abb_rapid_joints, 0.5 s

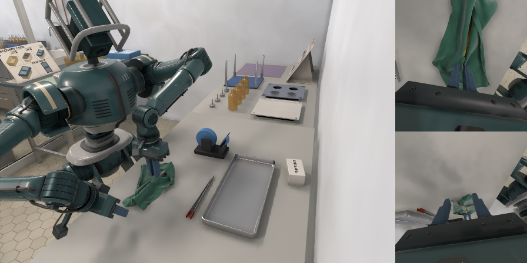R joints 69 67 -68 101 115 -83 -74, 416 -247 930, -15 55 -83, -96 -27 0, 50. L joints 109 2 -109 97 -72 70 11, 370 -62 919, 0 0 -100, -98 -21 0, 9. Torso joints 354. Base. Camera 933 -485 1440, -57 67 -48, 77 63 -5
T_ROB_R: MoveAbsJ [68.9,66.5,-68.3,101.0,115.2,-83.4,-73.7], vmax, fine, tool0;
T_ROB_R: g_MoveTo 50.3;
T_ROB_L: MoveAbsJ [109.1,2.0,-109.3,97.4,-72.4,70.2,11.4], vmax, fine, tool0;
T_ROB_L: g_MoveTo 9.3;
Set_torso [354.0];
Set_base [0.0,0.0,0.0];

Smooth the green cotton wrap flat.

T_ROB_L: MoveAbsJ [107.8,1.4,-110.4,97.0,-73.7,69.1,11.6], vmax, fine, tool0;
T_ROB_L: g_MoveTo 8.3;
